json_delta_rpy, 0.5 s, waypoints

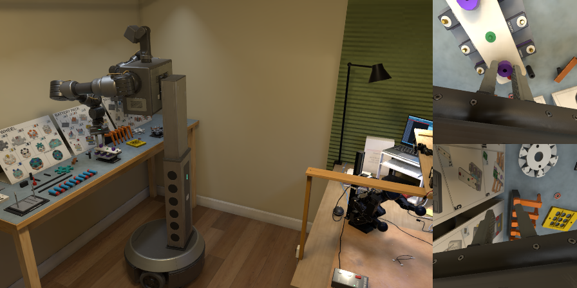R 455 -370 193, 0 0 -100, -100 -6 0, 34. L 363 76 96, 0 0 -100, 76 65 0, 24. Base. Camera -818 1913 900, 21 -91 -36, -97 -23 0

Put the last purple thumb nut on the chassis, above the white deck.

{"right": {"position": {"x": -0.1, "y": 0.0, "z": 0.0}, "rotation": {"roll": 0.0, "pitch": -0.1, "yaw": 0.1}}, "left": {"position": {"x": -1.1, "y": 0.7, "z": -1.2}, "rotation": {"roll": 0.0, "pitch": 0.0, "yaw": -68.2}, "grip": 0.00}}
